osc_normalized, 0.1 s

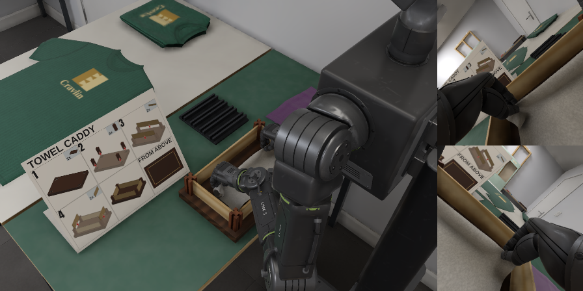R 403 -120 89, 34 1 -94, 94 2 34, 1, tips 12 26 105, 15 39 104, 3 39 106, -11 38 102, -24 40 91. L 399 71 88, 34 0 -94, -94 -2 -34, 0, tips 12 -27 105, 16 -40 105, 3 -40 106, -11 -38 102, -24 -40 92. Base. Camera -144 639 1106, 47 -48 -74, -71 -70 0

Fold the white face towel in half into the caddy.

[0.045, 0.003, -0.055, 0.000, 0.000, 0.000, 1.00, 0.000, 0.000, 0.000, 0.000, 0.000, 0.000, 0.000, 0.000, 0.000, 0.000, 0.000, 0.000, 0.000, 0.000, 0.000, 0.048, 0.000, -0.054, 0.000, 0.000, 0.000, 1.00, 0.000, 0.000, 0.000, 0.000, 0.000, 0.000, 0.000, 0.000, 0.000, 0.000, 0.000, 0.000, 0.000, 0.000, 0.000, 0.000, 0.000, 0.000]
